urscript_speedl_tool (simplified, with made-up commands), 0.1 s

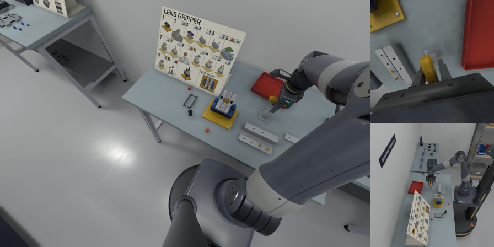R 400 523 337, 0 100 -2, 50 2 87, 32. Base. Head 30 64. Camera 611, 0 90 44, 100 0 0

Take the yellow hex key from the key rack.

speedl(in_tool([0.000, 0.000, 0.000, 0.00, 0.00, 0.00]), a=5)
rq_move(255)
set_base([0.000, 0.000, 0.00])
set_head([0.00, 0.00])
